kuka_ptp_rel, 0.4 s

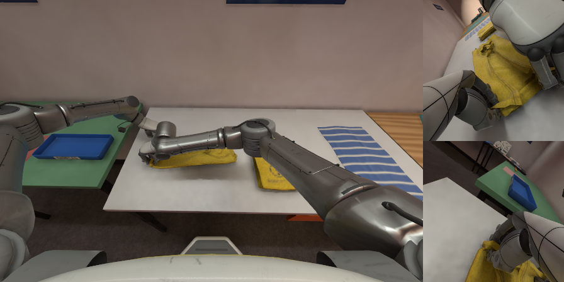R joints 70 2 -85 79 62 -42 11, 511 290 840, 0 0 -100, 9 100 0, 2, tips 18 46 131, 25 63 134, 7 64 135, -12 61 132. L joints 65 58 -82 78 127 -51 -76, 650 297 840, 0 0 -100, -3 100 0, 1, tips 18 -46 132, 24 -62 135, 7 -63 134, -11 -60 132. Torso joints 767. Base. Head 0 50. Camera 133 3 1460, 64 0 -77, 0 -100 0

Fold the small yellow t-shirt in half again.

R: PTP_REL {A1 1.55, A2 1.58, A3 1.46, A4 3.50, A5 0.13, A6 -2.15, A7 1.78}
R: GRIP(0.0)
R: SET_thumb({thumb_x -0.1, thumb_y 1.7, thumb_z -0.5})
R: SET_ring({ring_x 0.0, ring_y -0.9, ring_z 0.3})
L: PTP_REL {A1 1.68, A2 1.91, A3 0.38, A4 3.11, A5 -0.53, A6 -0.54, A7 2.76}
L: GRIP(0.0)
